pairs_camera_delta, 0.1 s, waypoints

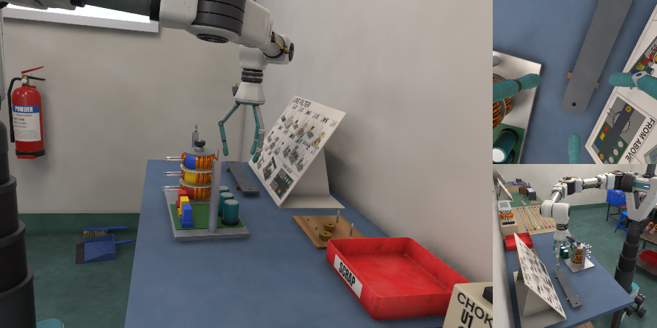R -5 -30 1074, -9 96 26, 99 8 7, 92, tips 0 -52 200, 46 26 200, -46 26 200. Base. Camera 373, 9 -96 -27

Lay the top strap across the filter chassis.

position x=-2 y=+24 z=+102 rotation rx=+1.0 ry=-7.4 rz=-2.6 grip=+1 thumb thumb_x=+0 thumb_y=+0 thumb_z=+0 index index_x=+0 index_y=+0 index_z=+0 middle middle_x=+0 middle_y=+0 middle_z=+0 | base forward=+0 left=+0 turn_left=+0.0
